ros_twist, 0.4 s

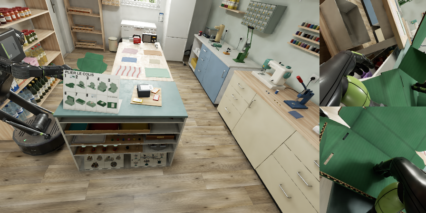R 545 -46 878, 0 0 -100, 43 90 0, 96, tips 15 -12 123, 21 106 124, 4 106 125, -13 107 121, -28 104 102. L 417 133 826, 70 -71 4, -68 -65 35, 78, tips 16 0 124, 21 -93 126, 4 -93 125, -12 -93 121, -28 -94 107. Base. Camera 1001 -1381 1701, 21 75 -63, 98 -17 12

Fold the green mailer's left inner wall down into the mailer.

right_twist: {linear: {x: 0.000, y: 0.000, z: 0.000}, angular: {x: 0.00, y: 0.00, z: 0.00}}
right_gripper: {position: 0.096}
right_thumb: {thumb_x: 0.000, thumb_y: 0.000, thumb_z: 0.000}
right_index: {index_x: 0.000, index_y: 0.000, index_z: 0.000}
right_middle: {middle_x: -0.003, middle_y: 0.002, middle_z: 0.001}
right_ring: {ring_x: 0.000, ring_y: 0.000, ring_z: 0.000}
right_little: {little_x: 0.000, little_y: 0.000, little_z: 0.000}
left_twist: {linear: {x: 0.001, y: 0.006, z: 0.001}, angular: {x: 0.01, y: 0.00, z: 0.00}}
left_gripper: {position: 0.076}
left_thumb: {thumb_x: -0.004, thumb_y: -0.002, thumb_z: 0.000}
left_index: {index_x: 0.000, index_y: 0.000, index_z: 0.000}
left_middle: {middle_x: 0.000, middle_y: 0.000, middle_z: 0.000}
left_ring: {ring_x: 0.000, ring_y: 0.000, ring_z: 0.000}
left_little: {little_x: 0.000, little_y: 0.000, little_z: 0.000}
cmd_vel: {linear: {x: 0.000, y: 0.000}, angular: {z: 0.000}}
